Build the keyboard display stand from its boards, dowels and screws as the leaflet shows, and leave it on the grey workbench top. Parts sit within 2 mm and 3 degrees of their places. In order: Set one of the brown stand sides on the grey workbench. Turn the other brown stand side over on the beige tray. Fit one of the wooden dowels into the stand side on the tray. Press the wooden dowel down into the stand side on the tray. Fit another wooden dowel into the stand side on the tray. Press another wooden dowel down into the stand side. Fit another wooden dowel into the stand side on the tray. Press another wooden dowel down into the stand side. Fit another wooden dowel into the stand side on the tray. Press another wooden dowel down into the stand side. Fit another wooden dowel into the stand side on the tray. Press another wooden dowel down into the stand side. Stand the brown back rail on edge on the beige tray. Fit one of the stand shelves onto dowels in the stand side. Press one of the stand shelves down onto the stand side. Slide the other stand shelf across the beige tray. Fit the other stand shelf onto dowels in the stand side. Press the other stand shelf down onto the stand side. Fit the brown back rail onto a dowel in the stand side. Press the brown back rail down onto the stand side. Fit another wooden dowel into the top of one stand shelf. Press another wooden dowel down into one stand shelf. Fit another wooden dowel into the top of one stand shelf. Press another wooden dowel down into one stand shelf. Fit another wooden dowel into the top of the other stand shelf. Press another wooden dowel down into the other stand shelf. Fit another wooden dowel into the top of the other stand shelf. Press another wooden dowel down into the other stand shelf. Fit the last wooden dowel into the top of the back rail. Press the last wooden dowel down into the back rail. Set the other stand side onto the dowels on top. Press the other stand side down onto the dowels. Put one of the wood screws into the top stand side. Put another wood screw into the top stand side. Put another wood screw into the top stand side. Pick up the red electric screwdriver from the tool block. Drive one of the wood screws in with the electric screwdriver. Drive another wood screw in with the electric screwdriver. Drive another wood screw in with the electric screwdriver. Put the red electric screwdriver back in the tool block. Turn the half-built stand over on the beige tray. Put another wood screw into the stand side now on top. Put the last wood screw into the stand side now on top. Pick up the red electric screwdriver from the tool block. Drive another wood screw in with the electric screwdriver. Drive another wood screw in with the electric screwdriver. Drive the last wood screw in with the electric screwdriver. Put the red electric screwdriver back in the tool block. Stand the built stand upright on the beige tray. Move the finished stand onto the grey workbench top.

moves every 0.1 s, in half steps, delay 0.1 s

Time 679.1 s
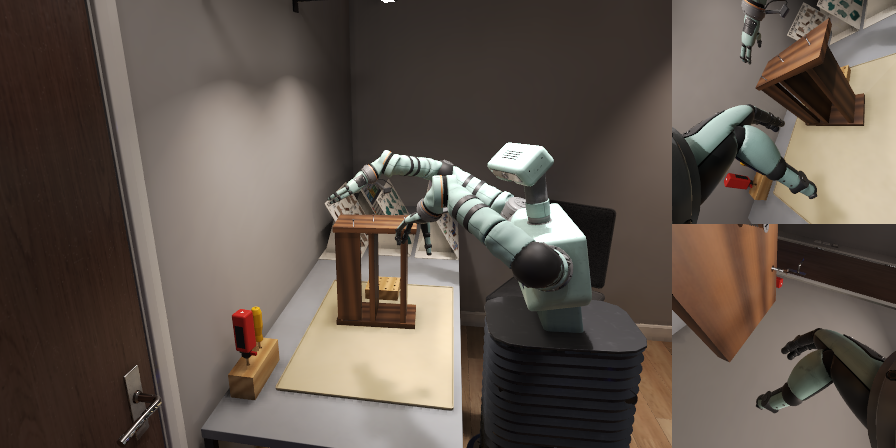C518 R497606639425554538455499411067t513500605i518580606m504580605e595598688 L549618552497600504563505422081t512511603i518412605m504410606e598599470

B500503500
B500509500
B500516500
B500524500
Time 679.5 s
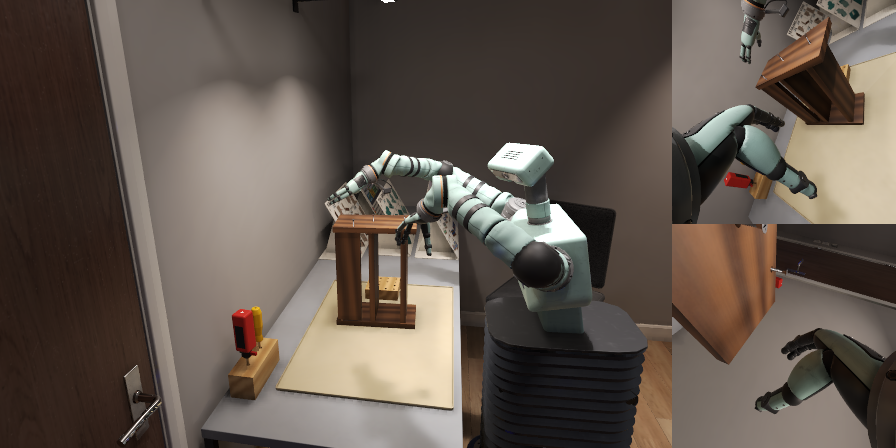C518 R497607636425554537455498411069t513499605i518580606m504580605e594598684 L548618549497600504563505422081t512511603i518412605m504410606e597599466

B500533500
B500540500
B500546500
B500552500
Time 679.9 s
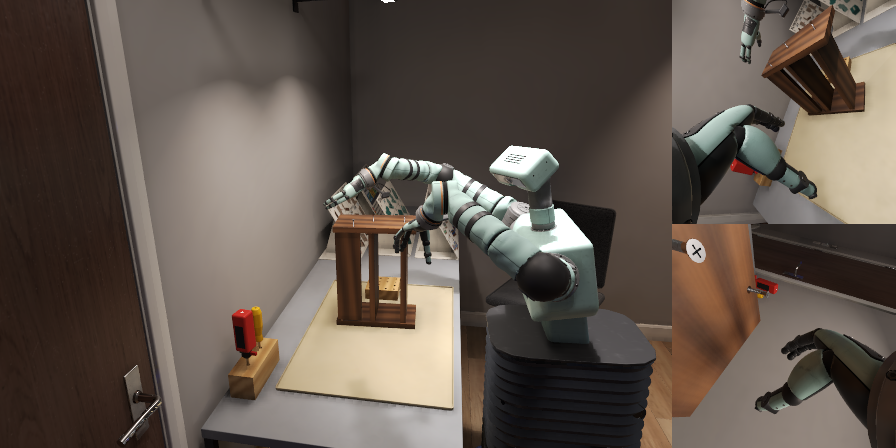C518 R493606618425554537455499411068t513499605i518580606m504580605e591598667 L545619531497600504563505422081t512511603i518413605m504410606e594599449

B499557500
B499561500
B500564500
B500567500
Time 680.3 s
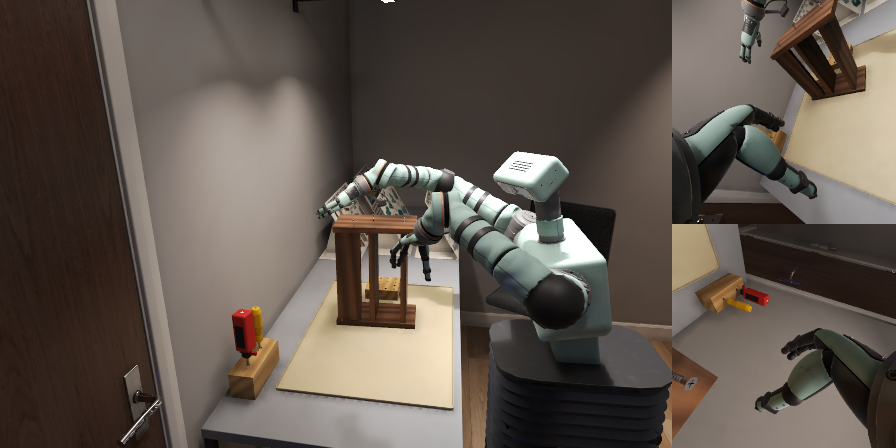C518 R488606592425554538455499411068t513499605i518580606m504580605e586598641 L540618505497600504563505422081t512511603i518413605m504410606e589599423

B500569500
B500569499
B500569499
B500568500
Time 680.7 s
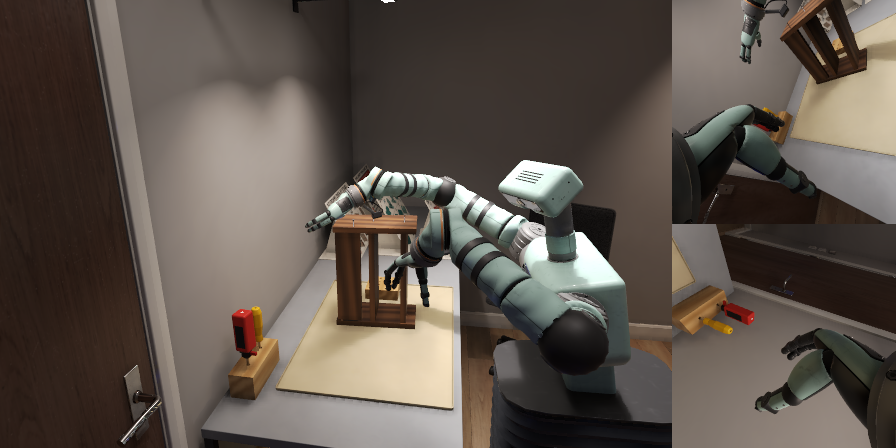C518 R483607565425554538455499411068t513499605i518580606m504580605e582598618 L535619478497600504563505422081t512511603i518413605m504410606e584599400

B499565500
L503496503 B499562500
B500558500
B500553500
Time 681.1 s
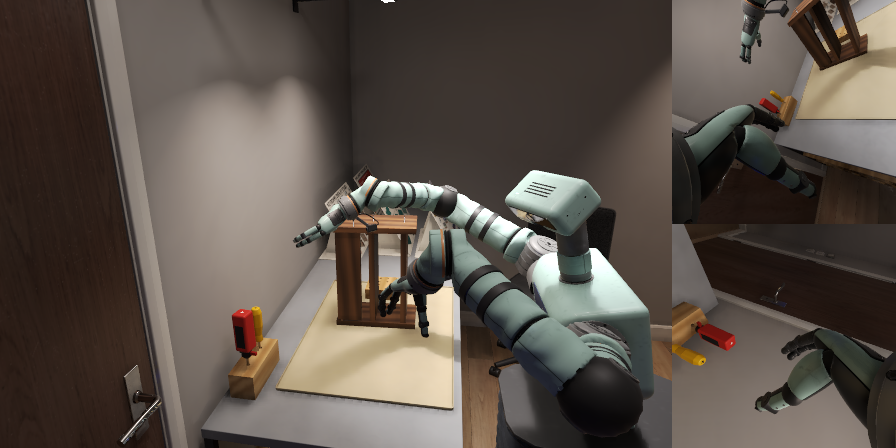C518 R477606534425554538455499411068t513499605i518580606m504580605e575598583 L529619446497600504562505422081t512511603i518413605m504410606e577599365

B500547500
B500541500
B500535500
B500527500
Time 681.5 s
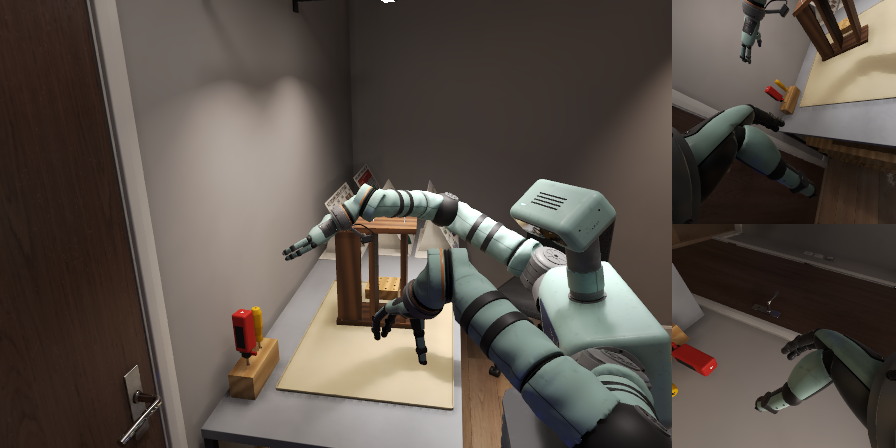C518 R474606517425554538454499411068t513499605i518580606m504580605e573598569 L525619430497600504563505422081t512511603i518413605m504410606e574599351

B500519500
B500512500
hold
hold
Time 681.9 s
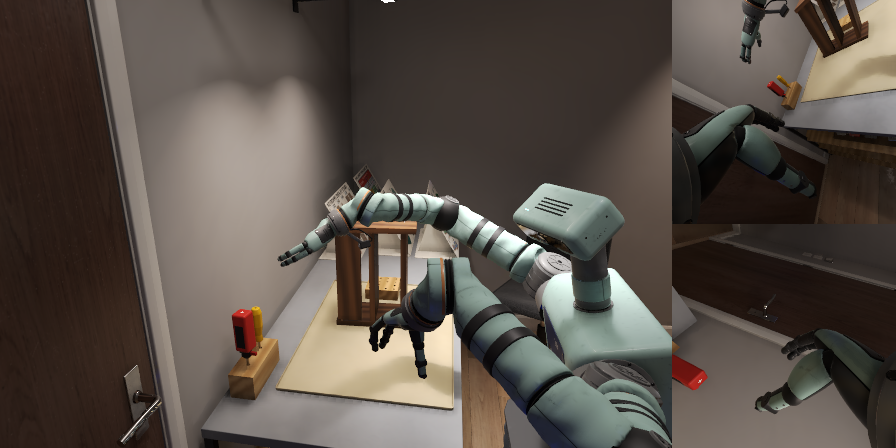C518 R472606510425554538454499411068t513499605i518580606m504580605e571598559 L524619422497600504563505422081t512511603i518413605m504410606e572599341

B500500500
R502506501e488520497 L502504501e494512500
R499524496e479550502 L499522496e481536501
R494542498501500498500e473572507 L496540499501500498500e475554501
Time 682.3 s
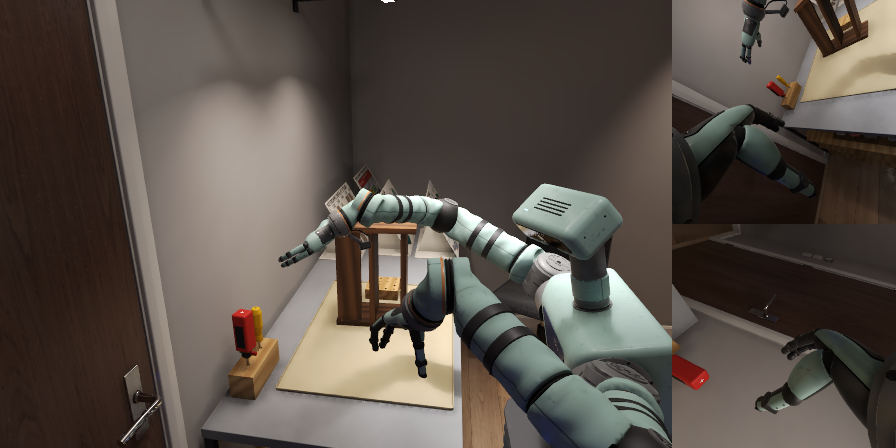C518 R473609510425554538455499411068t513499605i518580606m504580605e569603560 L524621423497600504563505422081t512511603i518413605m504410606e571603341

R495552503e472580509 L495550503e475562501
R499548504e476574510 L499544504e479560500
R503534503e479562507 L504534501e481554501
R508522500e482550505 L506526500e482546503
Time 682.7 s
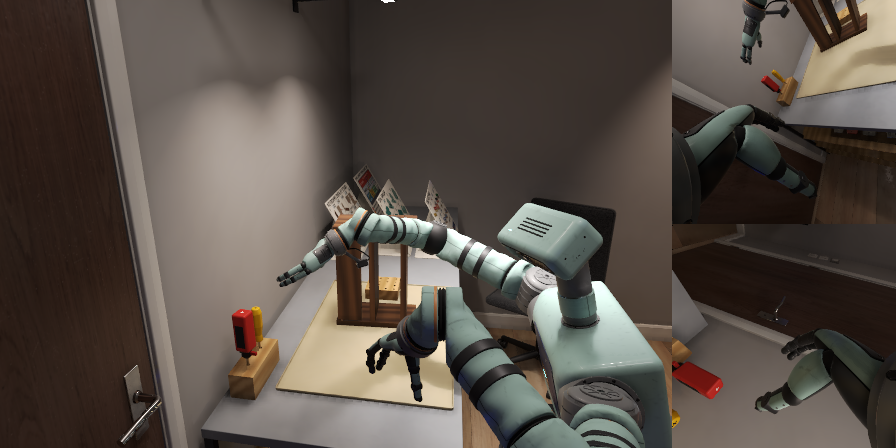C518 R471620510425555538455500411068t513499605i518580606m504580605e565616561 L523631423498600504563505422081t512511603i518413605m504410606e568613341

R508524500e480552505 L506528500e480546505
R504526499e478554504 L506526502e478550504
R504522499e477554502 L504524501e476552505
R506510500499500502500e479548500 L506512500e473550507
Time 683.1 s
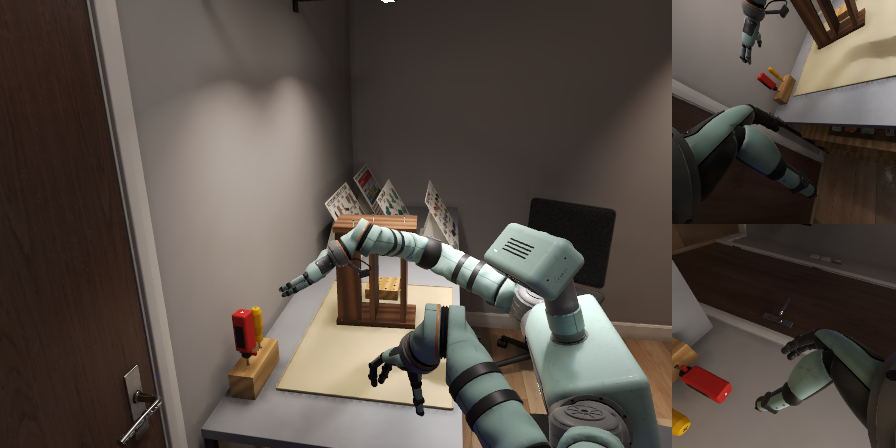C518 R472626510425555538455499411068t513499605i518580606m504580605e561627563 L524638423498600504563505422081t512511603i518413605m504410606e565623341

R508492500e488524499 L506498500499500502500e482526505
L506492500
hold
hold
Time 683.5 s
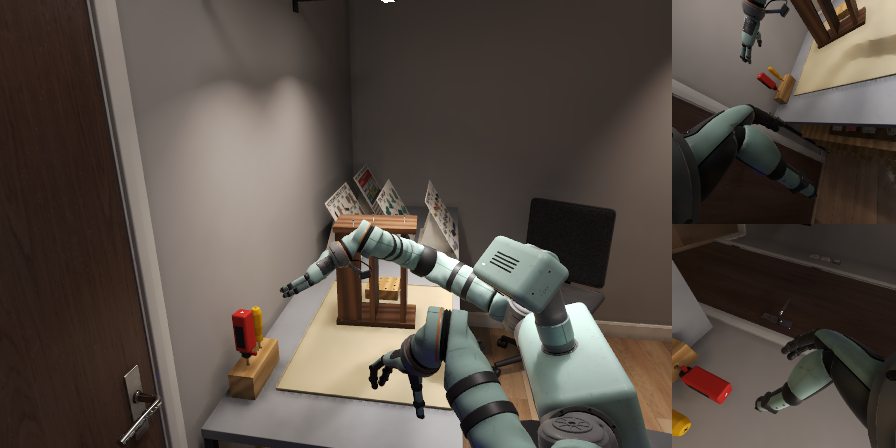C518 R473626510425554538455499411068t513499605i518580606m504580605e558633563 L524638423497600504563505422081t512511603i518413605m504410606e562630341

hold
R473530515
R450554529
R442560533
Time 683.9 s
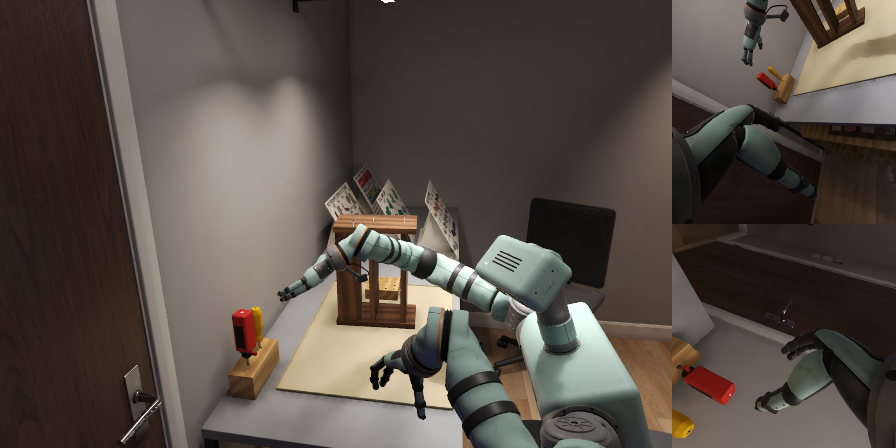C518 R467632513425554538455499411068t513499605i518580606m504580605e557637563 L524638423497600504563505422081t512511603i518413605m504410606e562630341

R442558533
R445558532499502502500
R445558532
R445560532 L504498501
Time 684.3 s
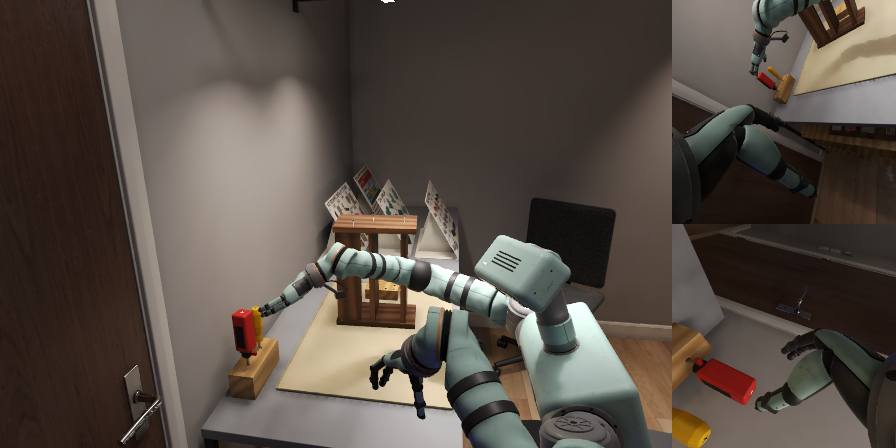C518 R453646520425554538454498411068t513499605i518580606m504580605e554646561 L524638423497600504563505422081t512511603i518413605m504410606e562629341

R448556529
R470532518
R494508507
hold
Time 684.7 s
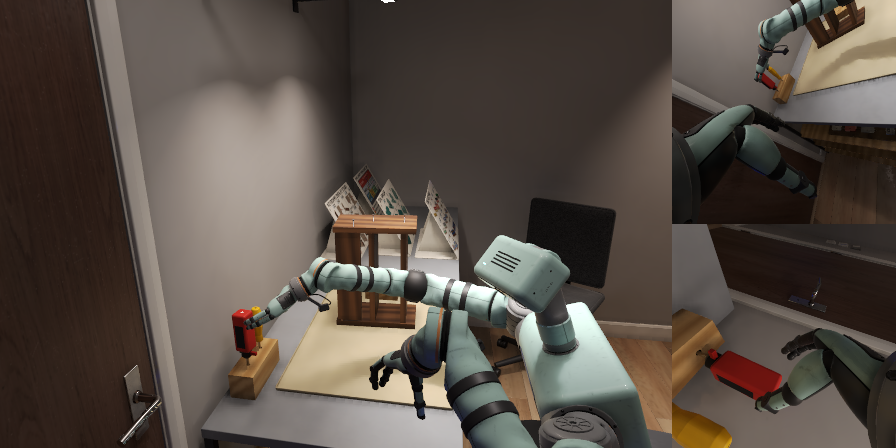C518 R446654524425554538454498411068t513499605i518580606m504580605e552650558 L524639423497600504563505422081t512511603i518413605m504410606e562629341

hold
L502498501
hold
R494502505498500499500
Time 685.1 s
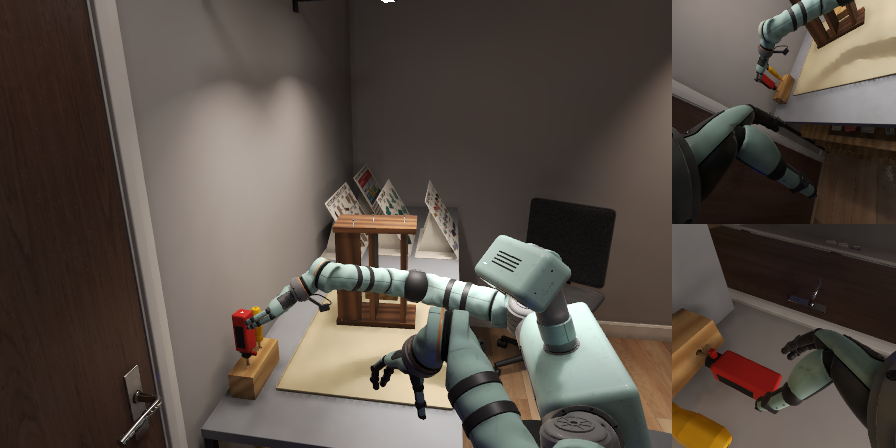C518 R446654524425554538454498411068t513499605i518580606m504580605e552650558 L524639423497600504562505422081t512511603i518413605m504410606e562629341

R483508510
R478512512
R477514514
R480514513
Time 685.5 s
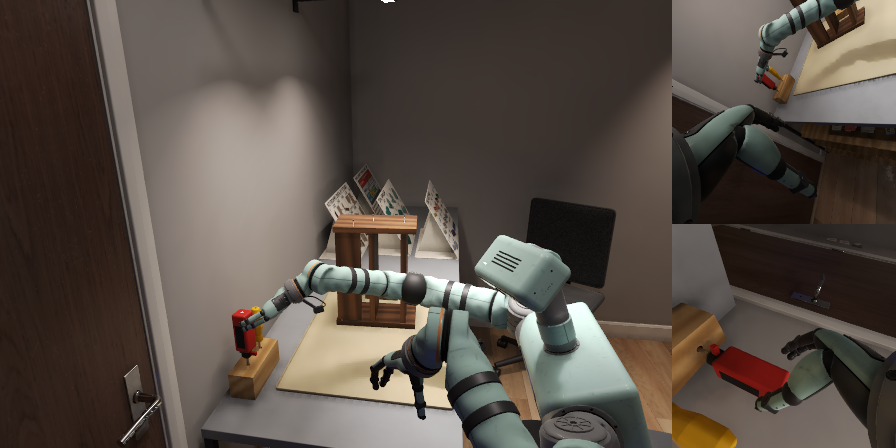C518 R441657526425555537454498411068t513499605i518580606m504580605e549651554 L524639423497600504563505422081t512511603i518413605m504410606e562629341

R482514513
R482512511
R482512511
R487508509
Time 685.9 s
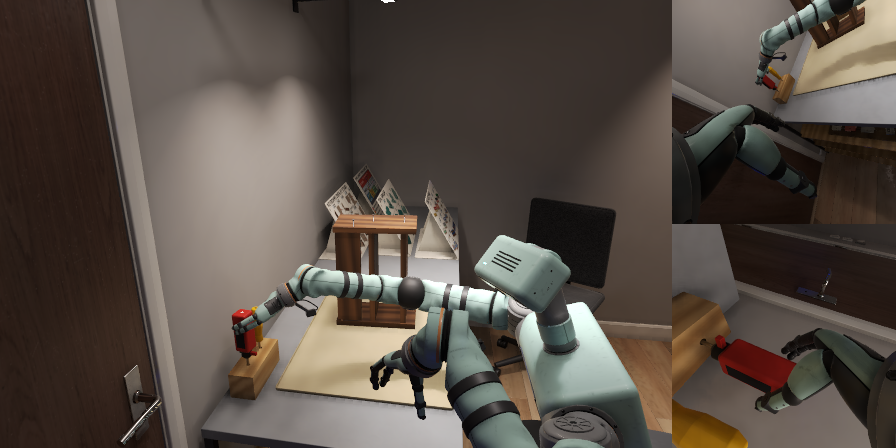C518 R436661529425555537454498411068t513499605i518580606m504580605e548652551 L524639423497600504563505422081t512511603i518413605m504410606e562629341

R497502503
hold
hold
hold
hold
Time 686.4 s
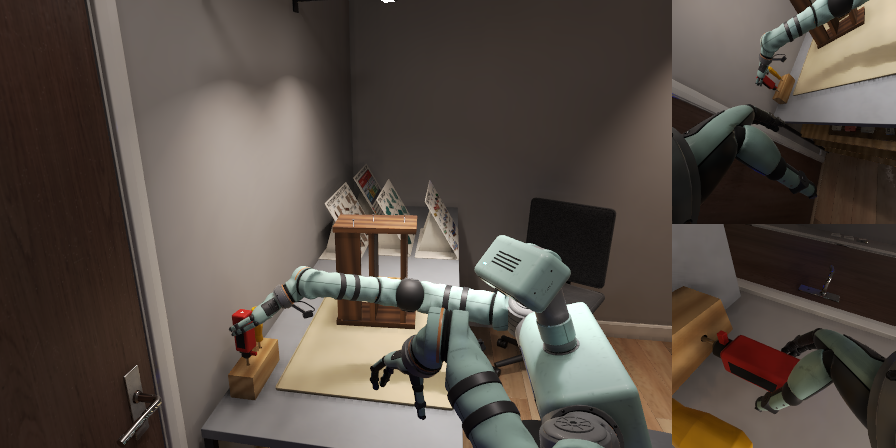C518 R435662529425555538454498411068t513499605i518580606m504580605e547652549 L524639423497600504563505422081t512511603i518413605m504410606e562629341

hold
R506496500
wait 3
Rt500505500i500496500m500495500
hold
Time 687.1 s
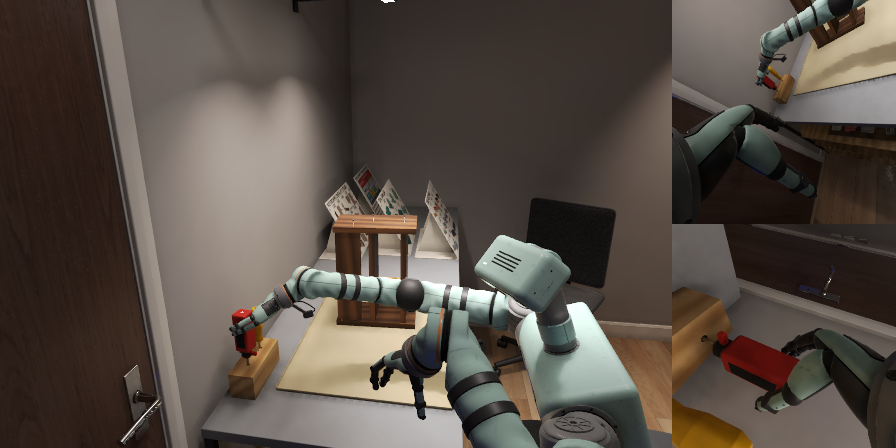C518 R435661529425555538454498411067t513500605i518579606m504579605e547652549 L524639423497600504563505422081t512511603i518413605m504410606e562629341

Rt500505500m500495500
Rt500505500i500497500m500495500
Rt500505500i500497500m500495500
Ri500497500m500495500
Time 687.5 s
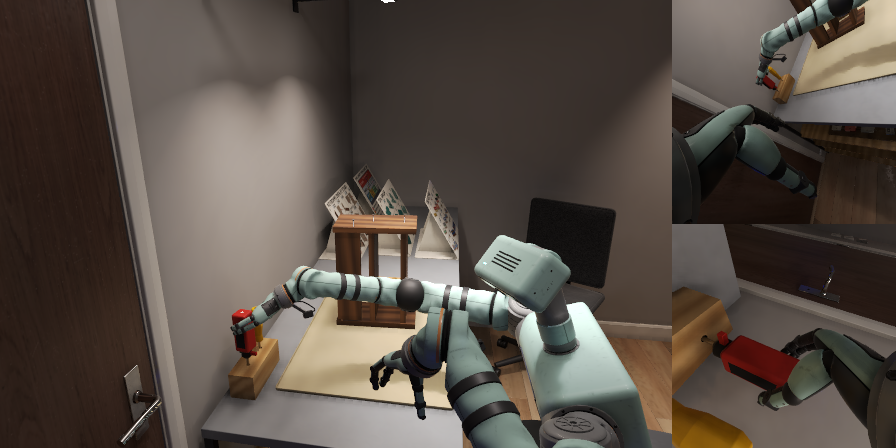C518 R435661529425555538454498411056t513505605i518575606m504573605e547652549 L524639423497600504562505422081t512511603i518413605m504410606e562629341

Rt500504500i500497500m500495500
Rt500504500i500496500m500495500
Rt500504500m500495500
Rt500504500i500496500m500495500
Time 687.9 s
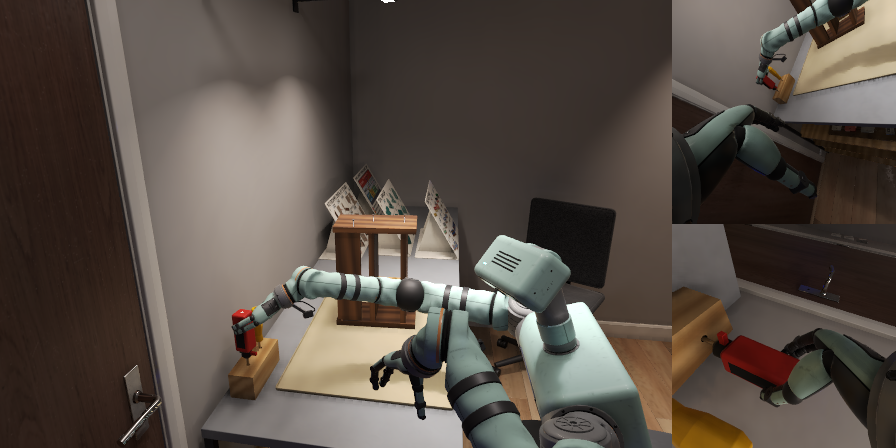C518 R435661529425555538454498411047t513510605i518571606m504567605e547652549 L524639423497600504562505422081t512511603i518413605m504410606e562629341

Rt500504500i500496500m500499500
Rt500504500i500496500m500501500
Rt500499500i500495500
Ri500495500
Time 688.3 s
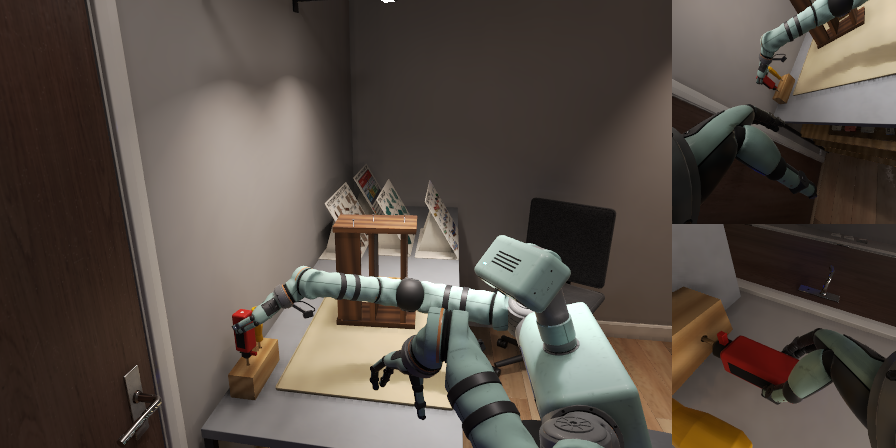C518 R435661529425555538454498411041t513513605i518566606m504566606e547652549 L524639423497600504562505422081t512511603i518413605m504410606e562629341

Ri500494500
Rt500505499i500497499m500498499
Rt501513498i500493498m500495499
R505492504t501520496i500489497m500493498
R506484502t501519497i500487498
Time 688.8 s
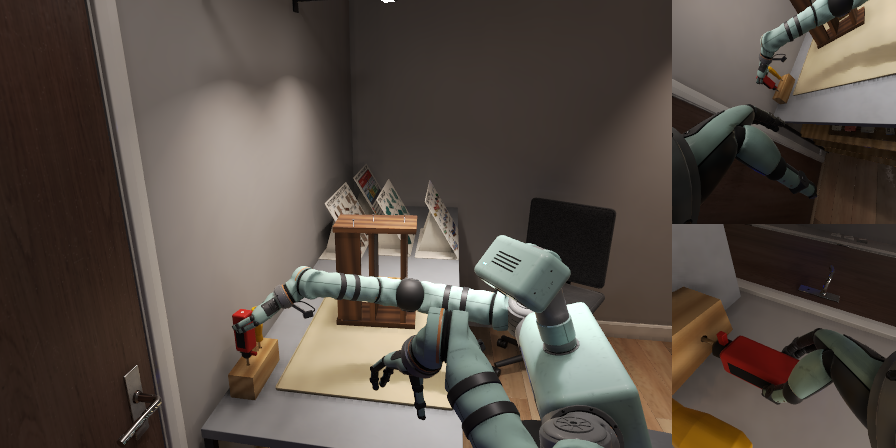C518 R435661529425555538454498411038t513514604i518564605m504565605e547652549 L524639423497600504562505422081t512511603i518413605m504410606e562629341

R506476500t501519496i499486497m500493498
R506470500
R506468500t500519496m500493499
R506464500m500494499
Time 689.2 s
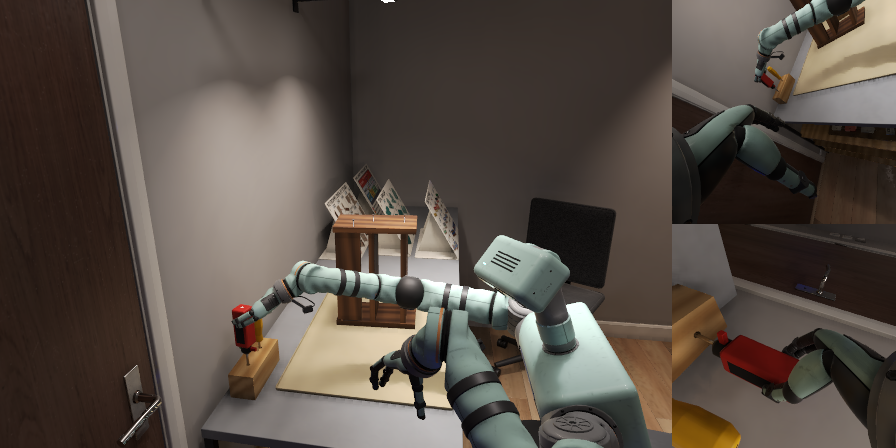C518 R435657529425555538454498411037t514514604i518563605m504564605e547650548 L524639423497600504562505422081t512511603i518413605m504410606e562629341

R504460499
R504456499
R506454500
R506454500
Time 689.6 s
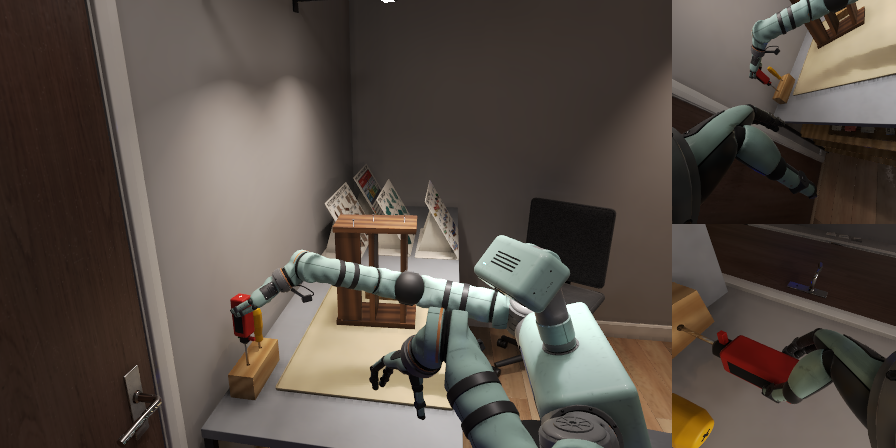C518 R435648529425555538454498411037t514514604i517563605m504564605e546644545 L524639423497600504563505422081t512511603i518413605m504410606e562629341

R506450500
R506438500
R506448500
R506472500
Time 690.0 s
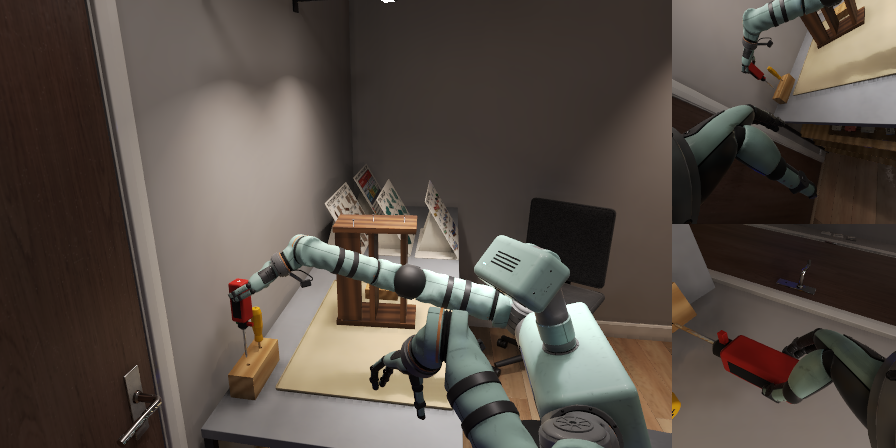C518 R434638530425555537454498411037t514514604i517563605m504564605e545638540 L524639423497600504563505422081t512511603i518413605m504410606e562629341

hold
hold
hold
hold
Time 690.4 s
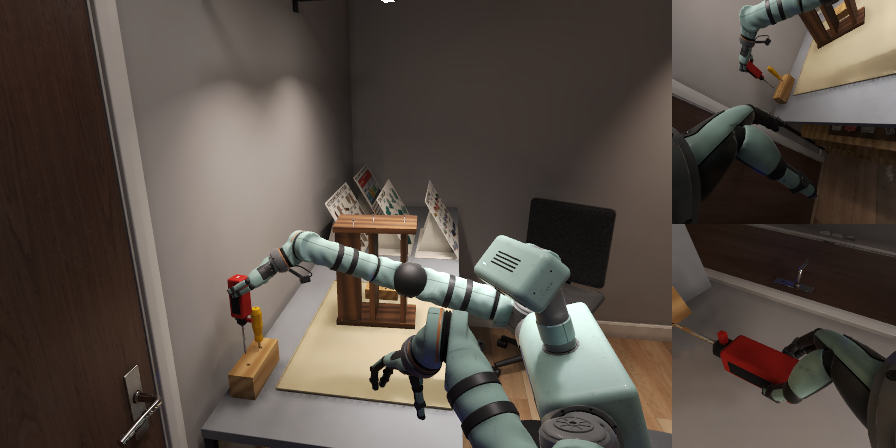C518 R434636529425555538454498411037t514514604i517563605m504564605e545636537 L524639423497600504563505422081t512511603i518413605m504410606e562629341

R511496499
R513496499t499519496
hold
hold
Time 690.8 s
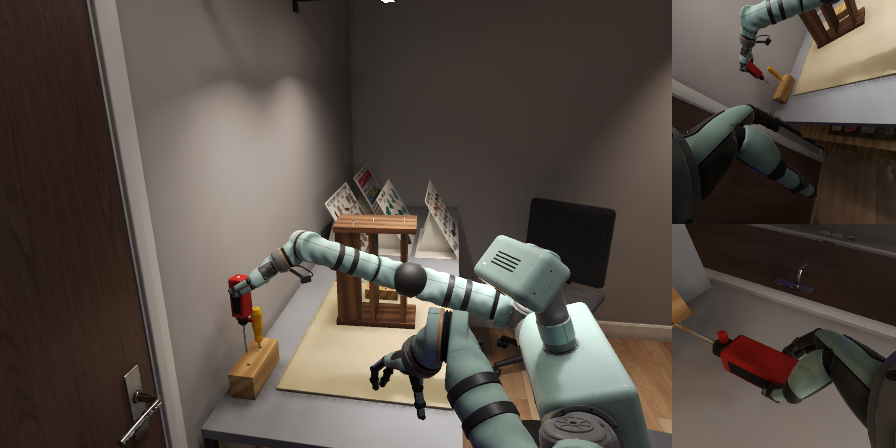C518 R435636529425555538454498411037t513514604i517563605m504564605e545636539 L524639423497600504562505422081t512511603i518413605m504410606e562629341

R508498500500500500500
hold
R513494499
R540486493
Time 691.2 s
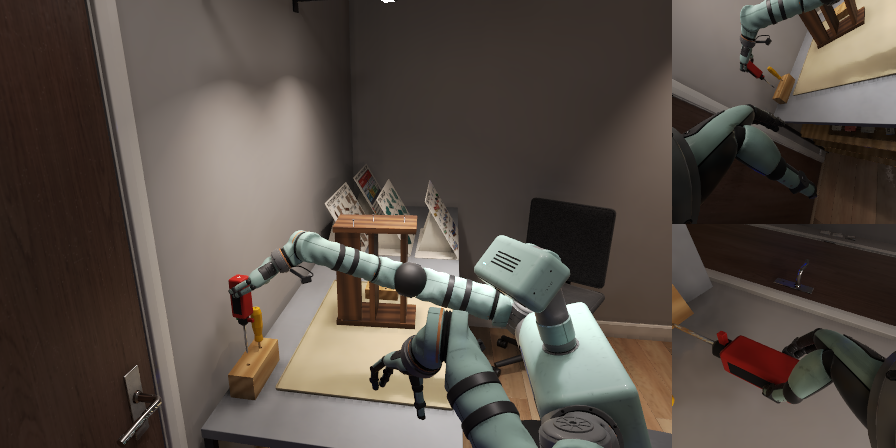C518 R435636529425555538454498411037t513514604i517563605m504564605e546637540 L524639423497600504562505422081t512511603i518413605m504410606e562629341

R568482486e528516583
R581482488500500500500e534508578
R581482486e532502561
R578484483e531498551
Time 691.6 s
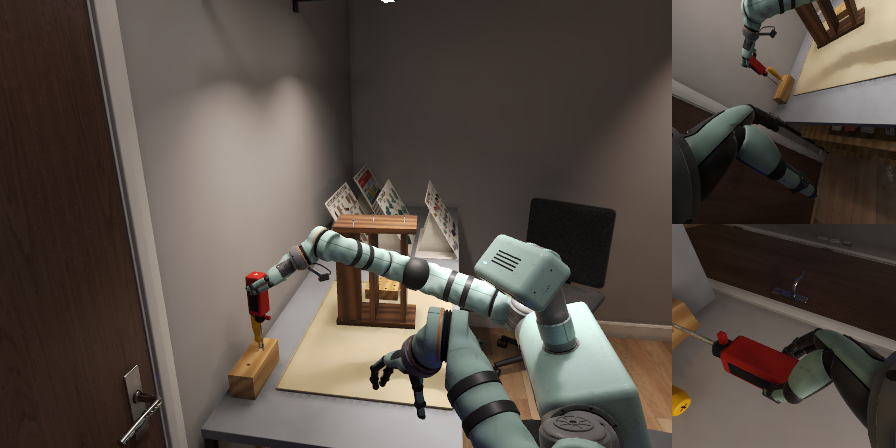C518 R451633526425554539453498412037t513514604i517563605m504564605e553639558 L524639423497600504562505422081t512511603i518413605m504410606e563629341

R576484482501500498500
R577482485
R577480485
R577480485500498500500
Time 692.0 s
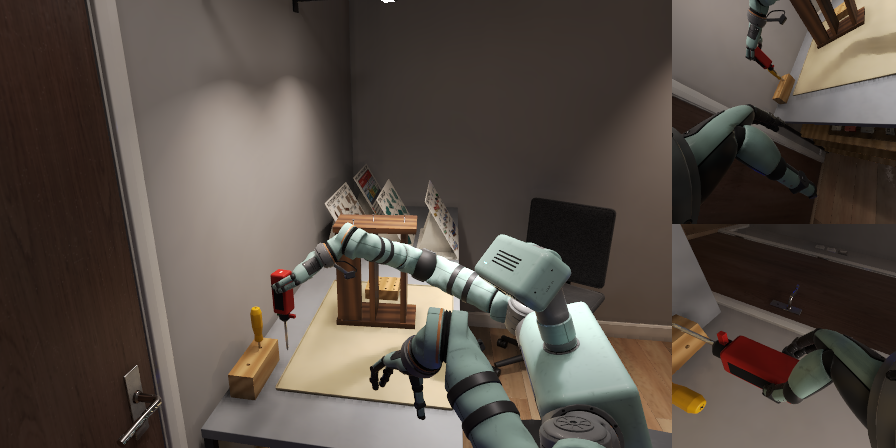C518 R465631523425554539453499412037t513514604i517563605m504564605e559638566 L524639423497600504562505422081t512511603i518413605m504410606e563629341

R577480485
R577480485501500498500
R577480485
R577480485
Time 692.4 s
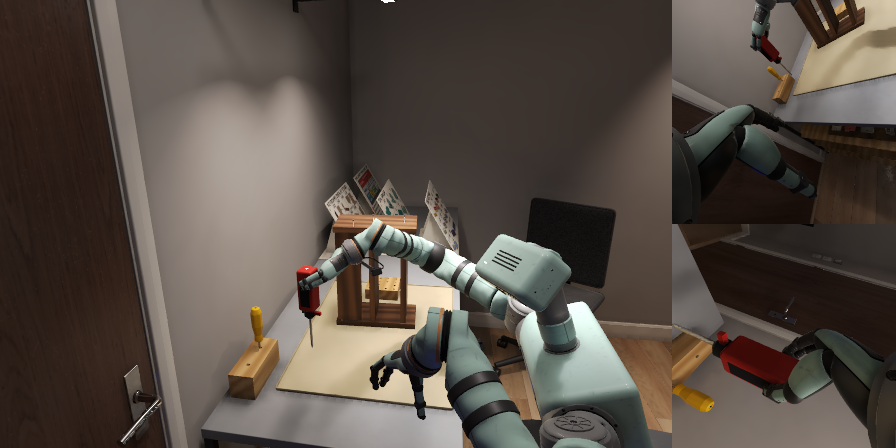C518 R484627519425554539454499411037t513514604i517563605m504564605e568634574 L524639423497600504562505422081t512511603i518413605m504410606e562629341

R571480485502500501500
R545486490
hold
R504496501
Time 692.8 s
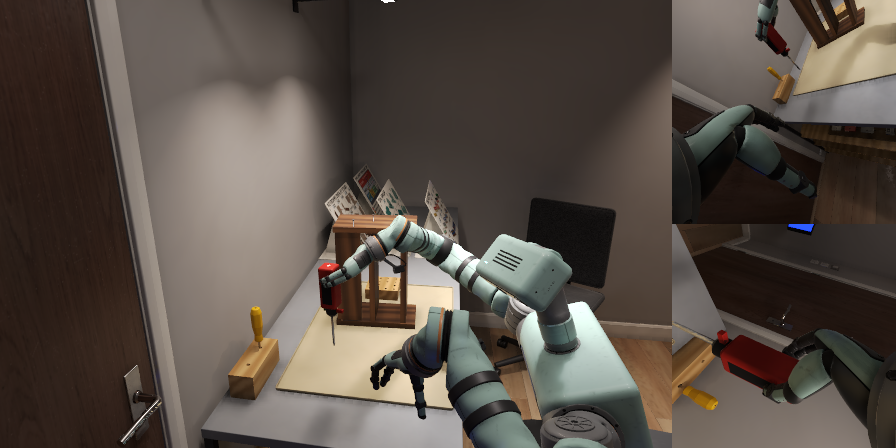C518 R493625517425553539454500411037t513514604i517563605m504564605e572631576 L524638423497600504562505422081t512511603i518413605m504410606e562629341

hold
R504494501
R506486500 L506490500
R507476498e503484497 L506480500e495490503
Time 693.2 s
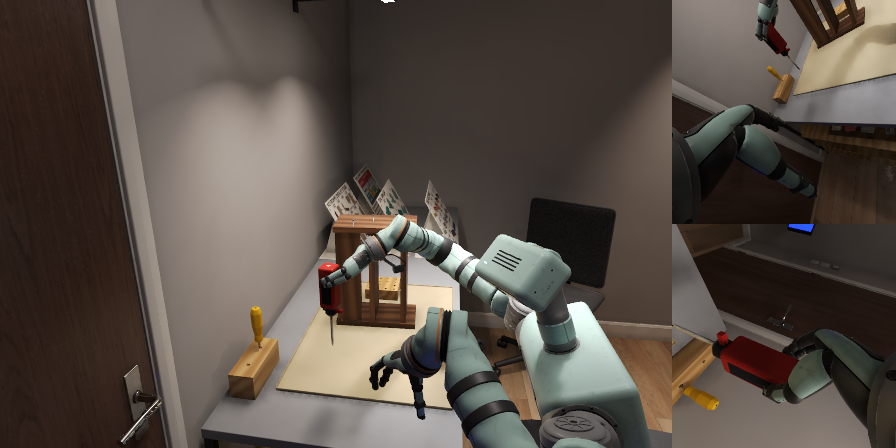C518 R493625517425553539454500411037t513514604i517563605m504564605e572631576 L524638423497600504563505422081t512511603i518413605m504410606e562629341

R507468498e508472494 L506470500e499476502
R508458500e510466495 L506462500499500502500e504464499
R508454500499500502500e509462492 L506456500e502462501
R506448500e507458490 L504450499e499462504
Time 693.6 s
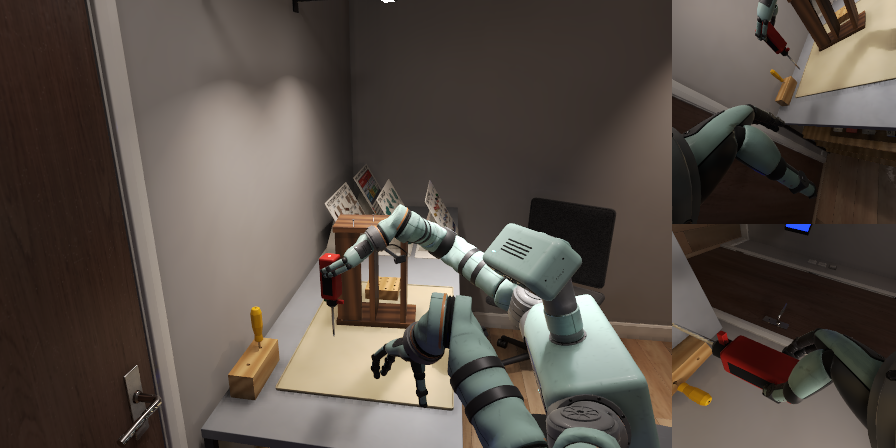C518 R494616517424553539454499411037t513514604i517563605m504564605e575622575 L525630423496600504562506422081t512511603i518413605m504410606e564622341

R502456499e503466488 L502456501e497466503
R500458500i500487498m500493498e505464491 L502460501e499466502
R502458501e509462492 L502460501e502464501
R506458500e509462492 L504458501501500502500e504462501
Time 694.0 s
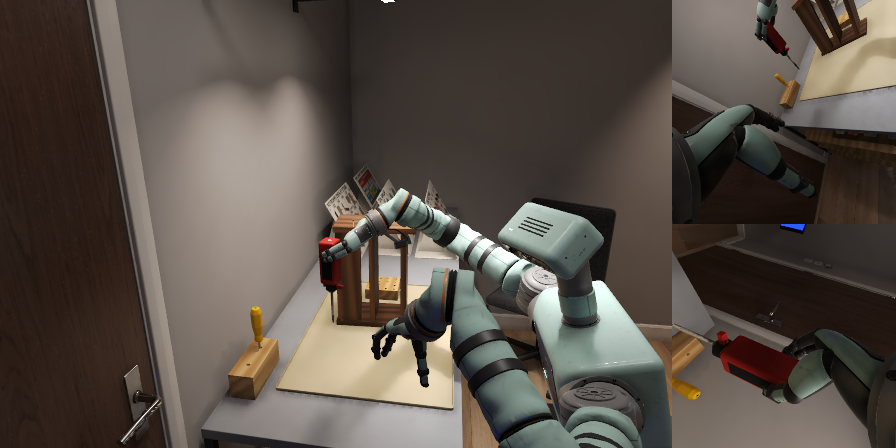C518 R494608517425553539454499411037t513514604i518563605m504564605e576616573 L525622423497600504562505422081t512511603i518413605m504410606e564615342

R506456500e509460492 L504456501e504460501
R504456501e509458492 L504458499e503456503
R502454501e507456490 L502454501e503454505
R502456501e507458490 L502456501e503456505
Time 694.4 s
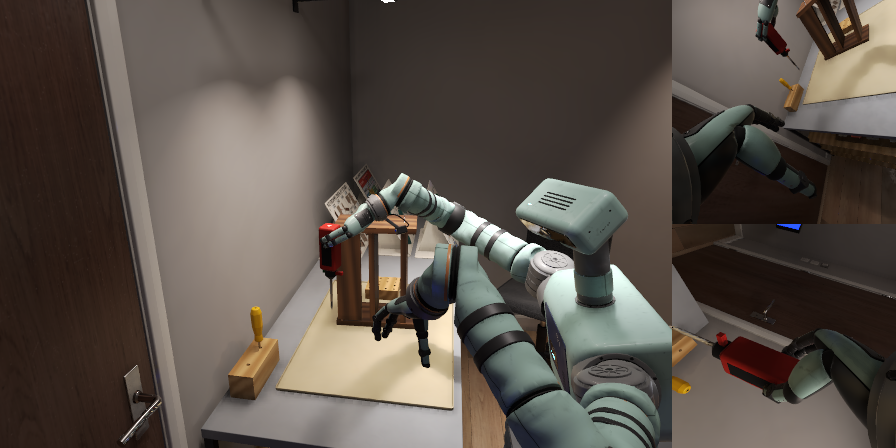C518 R495597517425553539454499411037t513514604i518563606m504564605e579604571 L525611423496600505562506422081t512511603i518413605m504410606e566603342

R502456501e507460492 L502458501e503458505
R502458499e505462491 L502460501500500500500e501462504
R504456501e505462491 L502456501e501460504
R504454501e507458492 L502454501e503458505
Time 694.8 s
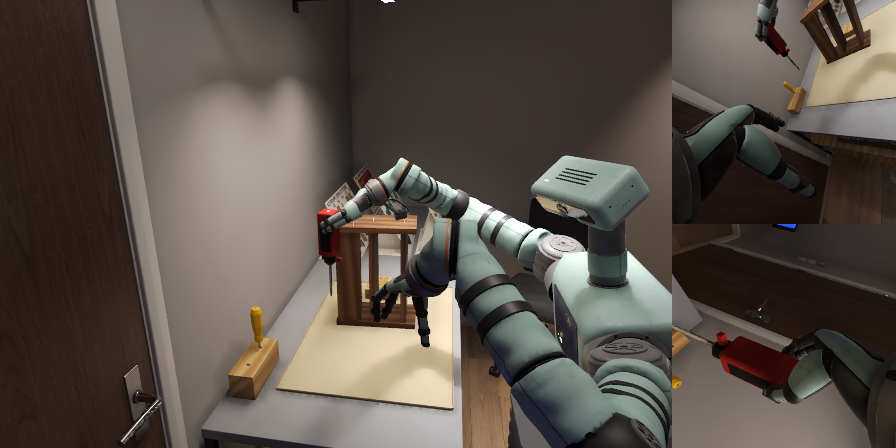C518 R494590517425553539454499411037t513514604i518563606m504564605e581597570 L525603423496600505562506422081t512511603i518413605m504410606e567596342

R504462501e505464491 L504462501e501464504
R502462499e503466490 L502462501e499464504
R502454501e503458490 L500454500e501458504
R502454501e505458491 L502456501e501458504
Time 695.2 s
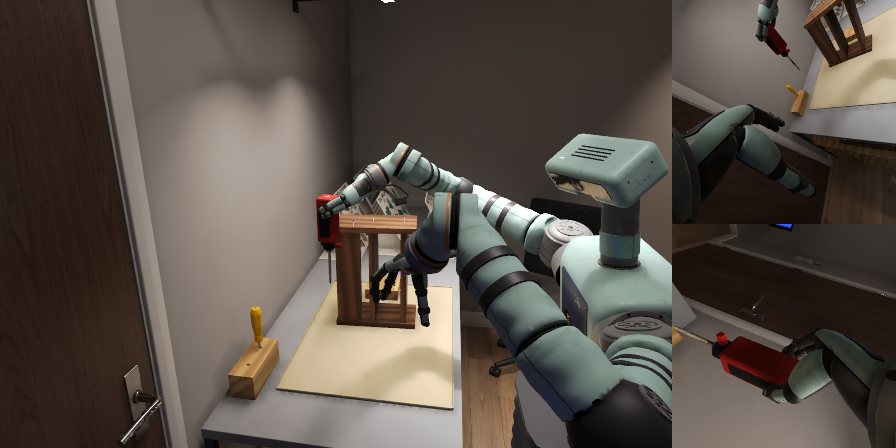C518 R494581517425553539454499411037t513514604i518563606m504564605e582588568 L525595423496600505562506422081t512511603i518413605m504410606e568587343

R504454499e503458490 L504456501500500500500e503456505
R504458501e502462492 L504458499e501460504
R501460502e502464492 L502460501e499462504
R502454501500500500500e501460490 L499456502e501456504
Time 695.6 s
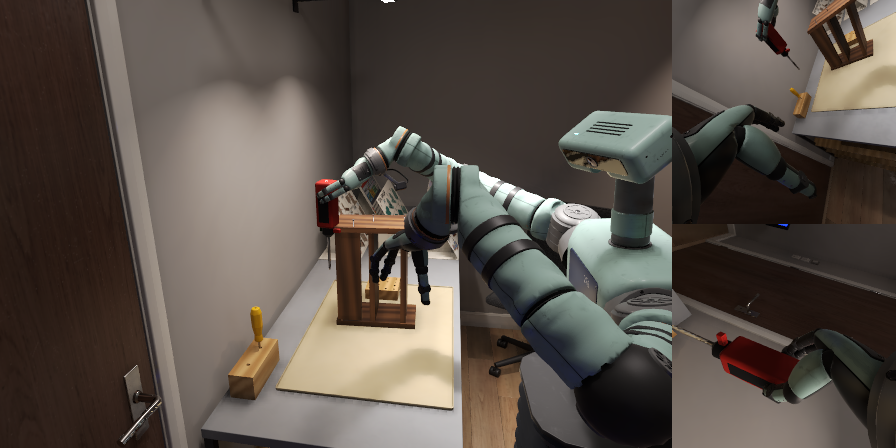C518 R494571517425553539454499411037t513514604i518563606m504564605e584577567 L525584423496600505562506422081t512511603i518413605m504410606e569575344

R502456501e500460492 L502458501e501458504
R502460501e502462492 L502460499498500499500e499460504
R504464499e502464494 L502462501e501460502
R504470501e499470496 L502470501e502466501
